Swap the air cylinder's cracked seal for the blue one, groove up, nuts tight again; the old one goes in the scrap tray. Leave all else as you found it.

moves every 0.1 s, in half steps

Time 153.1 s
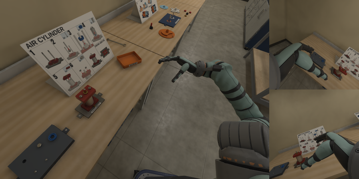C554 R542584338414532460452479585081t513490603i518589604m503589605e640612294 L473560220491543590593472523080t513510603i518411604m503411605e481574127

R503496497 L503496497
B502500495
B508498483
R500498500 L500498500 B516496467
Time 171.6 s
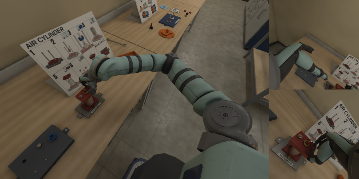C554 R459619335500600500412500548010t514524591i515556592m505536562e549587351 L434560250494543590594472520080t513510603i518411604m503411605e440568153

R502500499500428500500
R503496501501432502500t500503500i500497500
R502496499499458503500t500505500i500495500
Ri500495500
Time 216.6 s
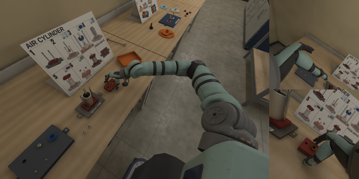C554 R480642361478597487415487551067t513501605i517582607m503578606e584594353 L434560250494543590594472520080t513510603i518411604m503411605e440568153

R492426488t500508501i500501500m500498500
R477416469t500501500i500506498
R461418452i500501499
R451426443i500497499
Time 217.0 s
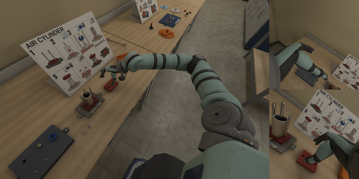C554 R475625355478597487415487551063t513503605i517581607m503577606e579588355 L435560250493543590594472520080t513510603i518411604m503411605e440568153

R447436434498504501500t500502500i500497500m500499500
R447446430494508501500t500515499i500498500m500495499
R452466432487516501500t500499500i500504499m500500499
R462490440482522504500i500501499m500502500
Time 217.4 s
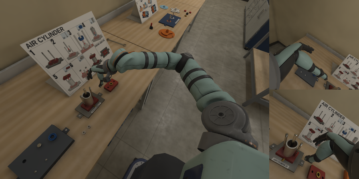C554 R463615341476596484419490557054t513510605i517579607m503574605e564588354 L434560250493543590594472520080t513510603i518411604m503411605e440568153

R471508449480526504500
R476514456478528505500i500498499
R481522462480526504500t500501500i500501500m500499500
R487530471486518502500t500511500i500495501m500496500
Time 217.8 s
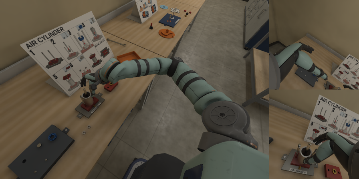C554 R457618332470592475430496572063t513502605i517578605m503577605e555593352 L434560250493543590594472520080t513510603i518411604m503411605e440568153

R494534481492510501500t500499500i500498500m501500500
R499534492m500501500
R502524499500502500500
hold
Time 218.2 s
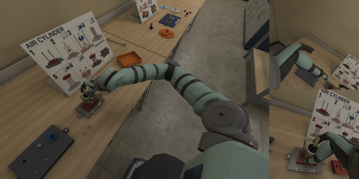C554 R456626328467591473436500577061t513503605i517576606m503576605e554598350 L434560250494543590594472520080t513510603i518411604m503411605e440568153

hold
hold
Rt500503500i500496500m500495500
R502498499
Rt500503500i500496500m500495500
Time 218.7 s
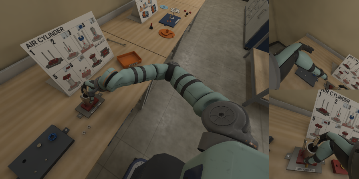C554 R456626329467591473436500577056t513504605i517573605m503572605e554598350 L434560250494543590594472520080t513510603i518411604m503411605e440568153

Rt500503500i500496500m500495500
Rt500503500i500496500m500495500
Rt500504500i500496500m500495500
Ri500495500m500495500
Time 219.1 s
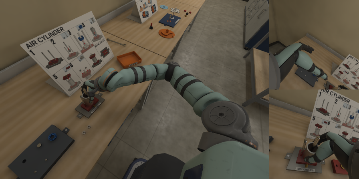C554 R456626329467591473436500577047t513508605i517569605m503566605e554598350 L434560250494543590594472520080t513510603i518411604m503411605e440568153

Rt500504500i500495500m500495500
Rt500504500i500495500m500495500
Rt500504500i500495500m500495500
Rt500504500i500495500m500500499
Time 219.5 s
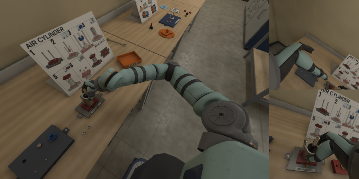C554 R456626329467591473436500577038t513512605i517563606m503562606e554598350 L434560250494543590594472520080t513510603i518411604m503411605e440568153

Rt500504500i500494500m500501500
Ri500497499m500498499
Rt501512498i500492498m500494499
Rt501514498i500491498m500494499
Rt501516497i500490498m500494499
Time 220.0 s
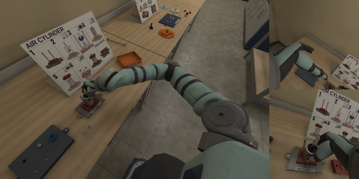C554 R456626329467591473436500577035t513514605i518561605m503561605e554598350 L434560250494543590594472520080t513510603i518411604m503411605e440568153

Rt501517497i500489498
hold
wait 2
R501488497
R502472499
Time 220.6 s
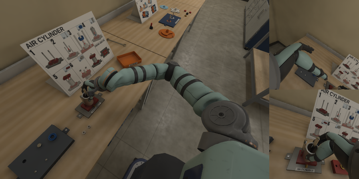C554 R456625328467591473436500577034t512514605i518561605m503561605e554597350 L434560250494543590594472520080t513510603i518411604m503411605e440568153

R504454498
R504438498
R502424499t502519496i499488497m501493498
R502416499t503522495i499486496
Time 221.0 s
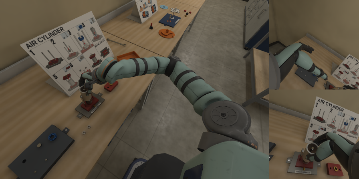C554 R456611328467591473436500577034t512514605i518561605m503561605e552591351 L434560250493543590594472520080t513510603i518411604m503411605e440568153

R502410499t503524494i499485496m501492498
R502410499
R511426515
R528452542m500492497
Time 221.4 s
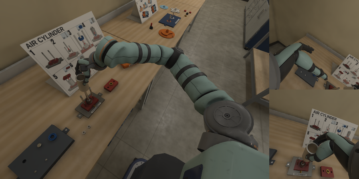C554 R457595331467591473436500577034t513514605i517561605m504560605e551580353 L434560250494543590594472520080t513510603i518411604m503411605e440568153

R543476566
R554494581
R556502587
R556504587
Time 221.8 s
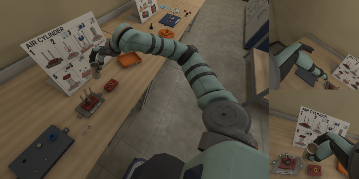C554 R467594346467590473436500577034t513514605i517560605m503560605e566578356 L434560250494543590594472520080t513510603i518411604m503411605e440568153

R556508587500500500500
R555518585
R551530580e553514496
R548546575
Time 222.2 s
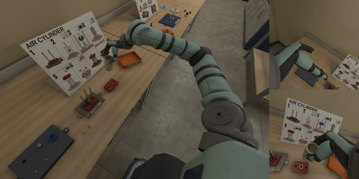C554 R479598365467590472436500576034t513514605i517560605m503560605e581579355 L434560250494543590594472520080t513510603i518411604m503411605e440568153

R543562568
R538572560
R533578551
R530582543
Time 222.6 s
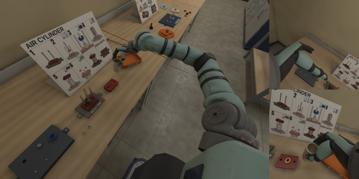C554 R488617380467590472436500576034t513514605i517560605m503560605e588584354 L434560250494543590594472520080t513510603i518411604m503411605e440568153

R523580531
R513568514
R505552502
R501534497
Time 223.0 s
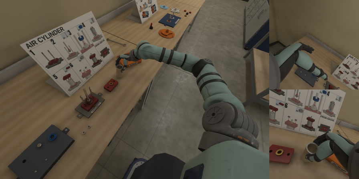C554 R491631384468590472436500577034t513514605i517560605m503560605e590592352 L434560250494543590594472520080t513510603i518411604m503411605e440568153

R501518497
hold
hold
hold
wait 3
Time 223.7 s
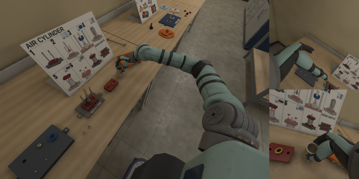C554 R490633384468591473436500577034t513514605i517560605m503560605e590593352 L434560250493543590594472520080t513510603i518411604m503411605e440568153

R501494497
hold
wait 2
R501496497t500512498i500492498m500496499
Rt500499500i500499500m500499500
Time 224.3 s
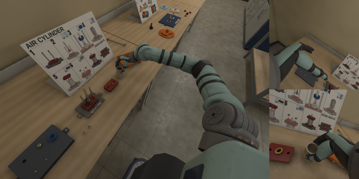C554 R490633384468591473436500577034t513514605i518561605m503560605e590593352 L434560250493543590594472520080t513510603i518411604m503411605e440568153

Ri500501500m500501500
Rt500499500i500502500m500502500
Rt500499500i500503500m500503500
Rt500498500i500503500m500503500
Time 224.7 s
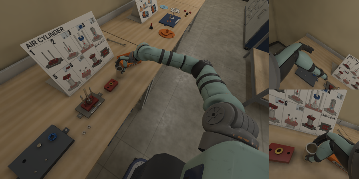C554 R490633383468591473436500577040t513511605i518563605m503563605e590593352 L434560250493543590594472520080t513510603i518411604m503411605e440568153

Rt500493500i500508500m500508500
Rt500491500i500512500m500512500
hold
Rt500497500
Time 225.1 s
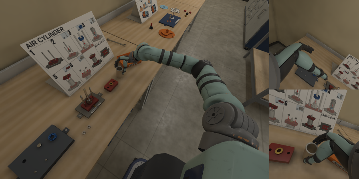C554 R490633384468591473436500577059t513503605i518575606m503574605e590593352 L434560250493543590594472520080t513510603i518411604m503411605e440568153

hold
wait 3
R501480497
R501450497
R491440484495494504500
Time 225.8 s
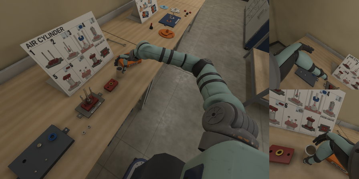C554 R490628384467590473436500577060t513503605i518576605m503575605e590591352 L434560250494543590594472520080t513510603i518411604m503411605e440568153

R477456462488486508500
R463474446483480512500
R456488441480478513500
R455492437479476516500
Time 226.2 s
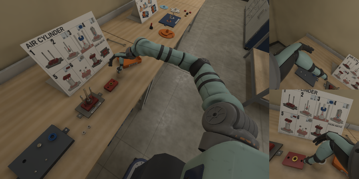C554 R483622373465584458426503567060t513503605i518576605m503575605e586592353 L434560250493543590594472520080t513510603i518411604m503411605e440568153

R456494434479476516500
R456496434479476516500
R454496435479476516500
R455496437479476516500
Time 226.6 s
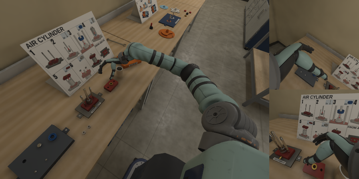C554 R472621359465571439415503552060t513503605i518576605m503575605e577601351 L434560250493543590594472520080t513510603i518411604m503411605e440568153

R455496437478476514500
R458496440480478513500
R465498450483482512500
R478496466489488509500
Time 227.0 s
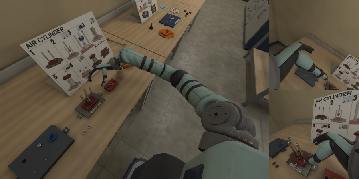C554 R463621346470558424407501537060t513503605i518576605m503575605e566608348 L434560250493543590594472520080t513510603i518411604m503411605e440568153

R493496484
hold
hold
hold
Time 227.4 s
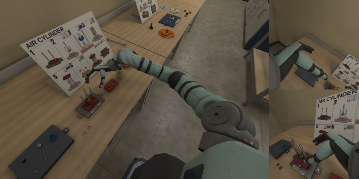C554 R461621344471556422406500535060t513503605i518576605m503575605e565609347 L434560250493543590594472520080t513510603i518411604m503411605e440568153

hold
hold
R502498499
hold
R502498499
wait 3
Rt500499500i500502500m500496499
Rt500494500i498506500m500482492
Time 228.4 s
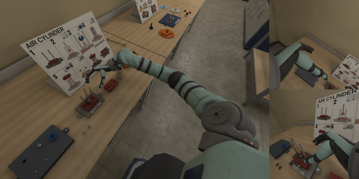C554 R461621344471556422406500535060t513503605i518576605m503574605e565609347 L434560250494543590594472520080t513510603i518411604m503411605e440568153

Rt500490499i496510499m501465475
Rt500489498i496511498m502468463
Rt500492498
Rt500495499
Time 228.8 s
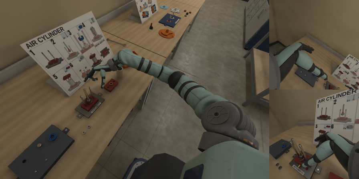C554 R461621344471556422406500535059t513492603i514588604m505537570e565609347 L434560250494543590594472520080t513510603i518411604m503411605e440568153

Rm501498494
Rm500500495
hold
R499500494500498500500t500508502i499491502
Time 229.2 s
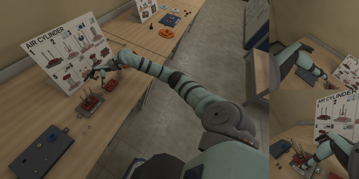C554 R461621344471556422406500535061t513489603i513589604m505537563e565609347 L434560250494543590594472520080t513510603i518411604m503411605e440568153

R489514481500486500500t500514502i499486502
R478528466500476500500t500515501i500484501
R477534458500472500500t500511500i500488500
R481536456500472500500t500509500i500496500
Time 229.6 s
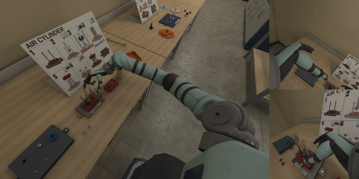C554 R458627338483556419402500520037t513505605i513572605m505537562e557612344 L434560250493543590594472520080t513510603i518411604m503411605e440568153

R487534460500476500500t500504500i500496500
R494530466502482499500t500504500i500497500
R497520473502490499500
R500512480t500498500i500499500
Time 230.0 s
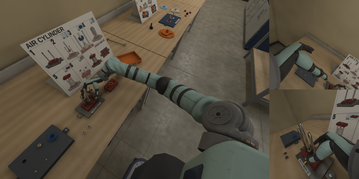C554 R456633331495556417400500507031t513509605i513568605m505537562e550614341 L434560250494543590594472520080t513510603i518411604m503411605e440568153

R501504488t500505499i500493499m500500499
Rt500501500i500499500m501500500
R502498499t500505500i500496500
Rt500499500i500503500m500500501
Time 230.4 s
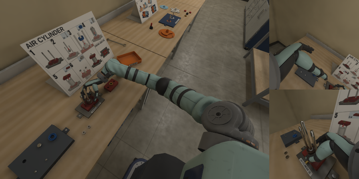C554 R456635329495556417400500506027t513512605i513565605m505537562e550615340 L434560250493543590594472520080t513510603i518411604m503411605e440568153

Rt500503500i500497500
Rt500507500i500494500
Rt500509500i500492500
Rt500505499i500496499m500500499
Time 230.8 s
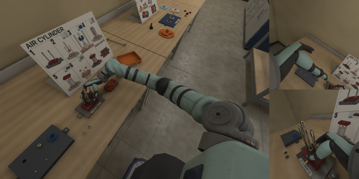C554 R456635330495556417400500506018t513518605i513560605m505537562e550615340 L434560250494543590594472520080t513510603i518411604m503411605e440568153

Rt500501500i500498500m500499500
Rt500503499i500496499
Rt500507499i501492499m500500498
Rt501511498i502489498m500500497
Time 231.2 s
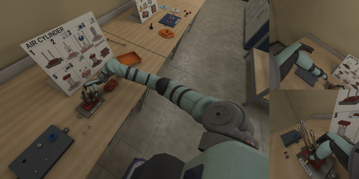C554 R456635330495556417400500506016t513519604i513558605m505536561e550615340 L434560250494543590594472520080t513510603i518411604m503411605e440568153

Ri501490498
Rt501511498i501490498m500500497
R502494499
R502484499m500500497
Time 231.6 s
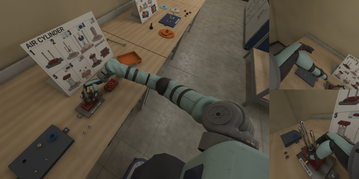C554 R456635330495556417400500506015t513520605i513558605m505536558e550614340 L434560250494543590594472520080t513510603i518411604m503411605e440568153

R502470499m500500497
R504456498
R504440498
R502422499i501489497m500500498
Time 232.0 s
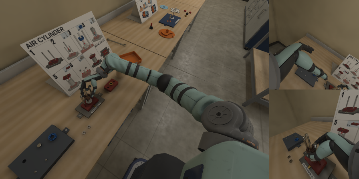C554 R456624330495556417400500506015t513520605i513558605m505536555e551611343 L434560250494543590594472520080t513510603i518411604m503411605e440568153

R502410499
R502410499
R507416506500504500500m500501499
R519446529501518497500
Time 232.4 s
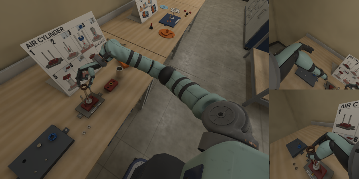C554 R456606331492557418400501510015t513520605i512557605m505537553e551602347 L434560250494543590594472520080t513510603i518411604m503411605e440568153

R533476549505528496500
R539490559505532496500
R539496559505534496500
R539500559507536495500
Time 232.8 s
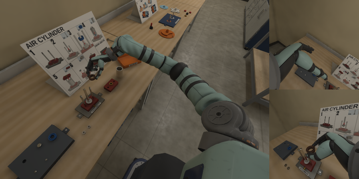C554 R464605344474560424406504534015t513520605i512557605m505537553e564599351 L434560250494543590594472520080t513510603i518411604m503411605e440568153

R537498558506536493500
R537498558506534493500
R537498558507534495500
R539498557507536495500
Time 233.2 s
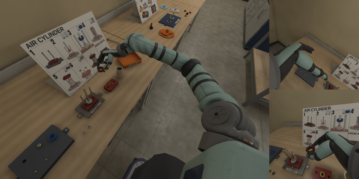C554 R471605358458565436419506559015t513520605i512557605m505537553e577594353 L434560250494543590594472520080t513510603i518411604m503411605e440568153

R539498557506536493500
R537500558508534492500
R537502558508534494500
R538506562507536495500
